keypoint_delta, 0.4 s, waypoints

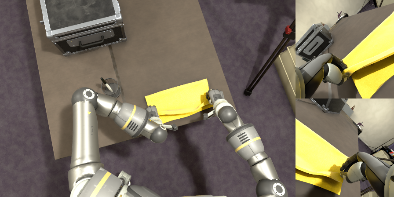R 282 1130 235, -1 100 4, -14 -4 99, 0, tips 13 37 102, 19 48 105, 5 48 104, -8 33 51, -17 33 46. L 15 1130 163, -1 100 4, 27 4 -96, 1, tips 14 -36 102, 19 -50 105, 5 -49 104, -8 -36 47, -18 -35 43. Camera 1181, -1 98 21, 100 1 0

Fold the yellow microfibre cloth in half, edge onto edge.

R500500500501500493499500507t499490502i501504501m500503501r500501503l500499504 L500500500499500504501500496t500488495i499509497m500508496r500501500l501501500
